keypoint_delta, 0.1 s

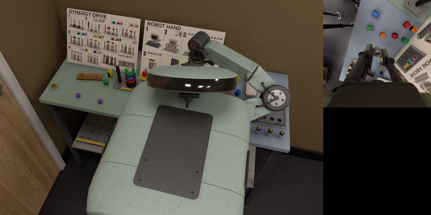R 148 991 907, 1 100 0, -23 0 97, 24. Base. Camera 1175, 0 79 61, 100 0 0

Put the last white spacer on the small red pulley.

R452493529495500526500500478 B500500500
